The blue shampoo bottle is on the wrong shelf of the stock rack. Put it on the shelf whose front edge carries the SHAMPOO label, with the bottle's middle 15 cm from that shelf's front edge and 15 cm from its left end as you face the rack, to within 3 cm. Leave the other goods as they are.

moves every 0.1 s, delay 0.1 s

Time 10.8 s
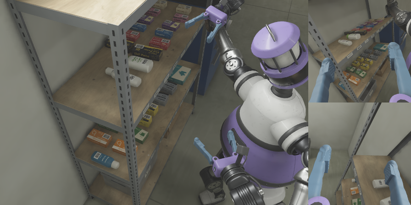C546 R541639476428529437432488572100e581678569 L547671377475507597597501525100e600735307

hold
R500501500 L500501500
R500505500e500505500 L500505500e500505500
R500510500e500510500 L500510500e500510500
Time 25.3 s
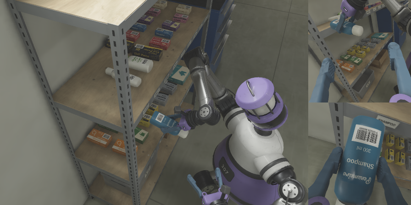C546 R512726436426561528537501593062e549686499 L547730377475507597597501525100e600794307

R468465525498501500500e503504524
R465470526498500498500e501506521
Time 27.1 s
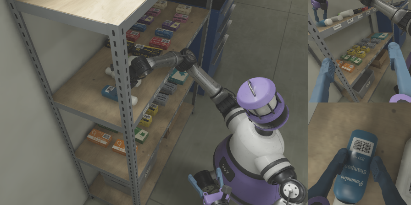C546 R454713475440578516537509592035e537703518 L548730376475507597597501525100e600794307

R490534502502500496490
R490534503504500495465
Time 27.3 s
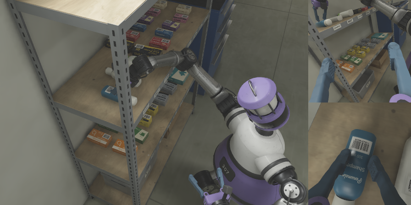C546 R455712475439578514537512592032e538703519 L548730376475507597597501525100e600794307

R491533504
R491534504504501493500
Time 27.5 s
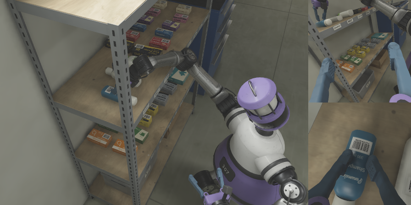C546 R455712475438577515537512592024e538703520 L548730376475507597597501525100e600794307

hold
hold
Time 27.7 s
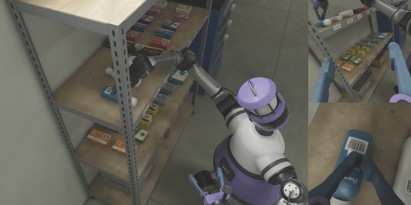C546 R455712476439578516538511592001e538703520 L548730377475507597597501525100e600794307

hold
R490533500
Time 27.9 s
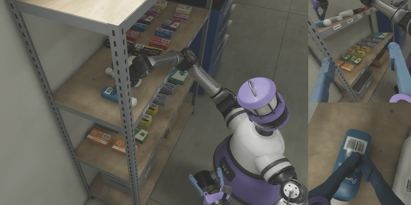C546 R455713476440578516538510592000e538703519 L548730377475507597597501525100e600794307

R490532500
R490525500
